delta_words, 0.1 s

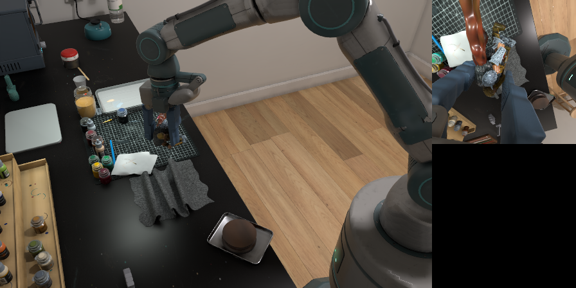R -109 634 747, 5 99 -11, 94 -9 -33, 51. Camera 760, 0 66 75, 100 0 0

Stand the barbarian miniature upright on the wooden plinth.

R right 19 up 5 near 23 tipnear 7 ccw 1 tipleft 2 close 10
